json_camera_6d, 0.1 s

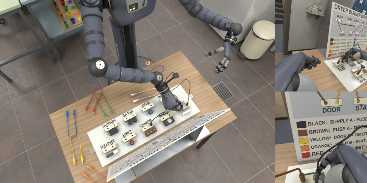R 241 86 1163, 65 37 66, 4 86 -52, 0, tips 17 38 124, 16 58 126, 7 45 63, -10 43 56, -22 42 51. L 421 -166 1182, -74 53 43, -27 -80 53, 96, tips 15 12 123, 21 -106 124, 4 -106 125, -13 -107 122, -28 -104 102. Camera 1131, -4 -46 -89
{"right": {"position": [0.241, 0.086, 1.163], "rotation": [0.756, -0.364, -0.544, 0.040, 0.855, -0.517], "gripper": 0.000, "thumb": [0.017, 0.038, 0.124], "index": [0.016, 0.058, 0.126], "middle": [0.007, 0.045, 0.063], "ring": [-0.010, 0.043, 0.056], "little": [-0.022, 0.042, 0.051]}, "left": {"position": [0.421, -0.166, 1.182], "rotation": [-0.623, -0.276, -0.732, -0.266, -0.805, 0.530], "gripper": 0.096, "thumb": [0.015, 0.012, 0.123], "index": [0.021, -0.106, 0.124], "middle": [0.004, -0.106, 0.125], "ring": [-0.013, -0.107, 0.122], "little": [-0.028, -0.104, 0.102]}}

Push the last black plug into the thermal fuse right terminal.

{"right": {"position": [0.241, 0.088, 1.170], "rotation": [0.761, -0.358, -0.541, 0.040, 0.859, -0.511], "gripper": 0.000, "thumb": [0.016, 0.056, 0.117], "index": [0.019, 0.037, 0.118], "middle": [0.007, 0.046, 0.063], "ring": [-0.010, 0.043, 0.056], "little": [-0.021, 0.041, 0.052]}, "left": {"position": [0.422, -0.165, 1.183], "rotation": [-0.622, -0.275, -0.733, -0.267, -0.806, 0.529], "gripper": 0.096, "thumb": [0.015, 0.012, 0.123], "index": [0.021, -0.106, 0.124], "middle": [0.004, -0.106, 0.125], "ring": [-0.013, -0.107, 0.122], "little": [-0.028, -0.104, 0.102]}}
